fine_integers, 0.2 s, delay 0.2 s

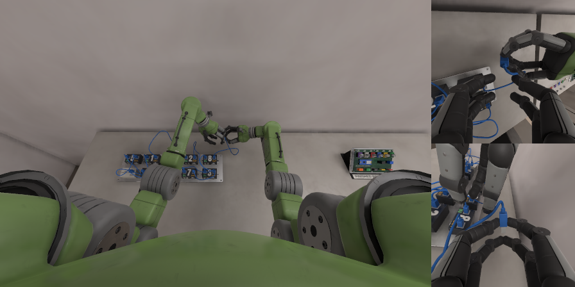R 544 -52 144, 18 86 -48, 94 -1 34, 6, tips 18 -10 145, 18 12 146, -18 4 145, -18 -5 145. L 496 -15 181, -8 -45 -89, -16 -87 46, 27, tips 18 22 147, 18 -21 147, -18 -21 146, -18 21 147. Base. Head 0 60. Camera 99 0 839, 49 0 -87, 0 -100 0
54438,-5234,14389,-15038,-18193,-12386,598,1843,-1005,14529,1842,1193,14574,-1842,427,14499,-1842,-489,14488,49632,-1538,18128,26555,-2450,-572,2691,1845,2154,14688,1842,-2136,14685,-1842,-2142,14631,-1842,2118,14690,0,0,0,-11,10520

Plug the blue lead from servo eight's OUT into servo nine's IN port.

54424,-5216,14370,-15039,-18188,-12387,0,1845,1815,12699,1842,-2913,11688,-1842,-3375,11502,-1842,3294,11511,51727,-2894,16922,26758,-2103,-525,2768,1846,2169,14612,1842,-2162,14693,-1842,-2081,14652,-1842,2123,14685,12,-8,0,-32,10525
